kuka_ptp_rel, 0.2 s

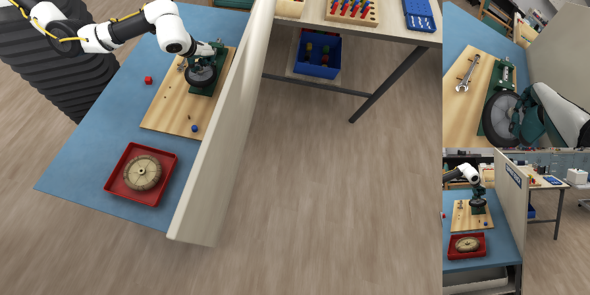R joints 38 36 68 57 -82 -47, 558 -448 112, 0 0 -100, 81 58 0, 1, tips 18 35 106, 18 59 108, 6 44 71, -10 40 63, -21 40 57. Torso joints 360. Base. Camera 465 -1047 647, 12 44 -89, 96 -29 -2

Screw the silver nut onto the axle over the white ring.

PTP_REL {A1 -6.55, A2 -0.57, A3 9.58, A4 -10.19, A5 5.90, A6 22.29}
GRIP(0.0)
SET_index({index_x -0.3, index_y -1.9, index_z -0.2})
SET_middle({middle_x 0.1, middle_y 0.1, middle_z -2.8})
SET_ring({ring_x 0.1, ring_y -0.1, ring_z -2.8})
SET_little({little_x 0.8, little_y 1.1, little_z -1.5})
